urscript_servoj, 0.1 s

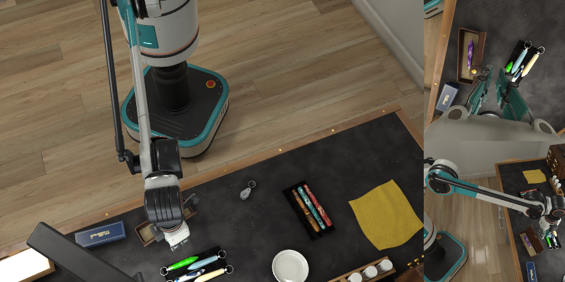R joints -32 75 111 0 90 65, 767 457 100, 0 -1 -100, 55 84 0, 18. Torso joints 138. Camera 989 689 1167, -43 -22 -88, -40 92 -3
servoj([-0.5558, 1.3110, 1.9317, -0.0049, 1.5676, 1.1336])
rq_move(218)
set_torso([0.138])

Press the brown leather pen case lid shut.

servoj([-0.5495, 1.2912, 1.9977, -0.0042, 1.5620, 1.1268])
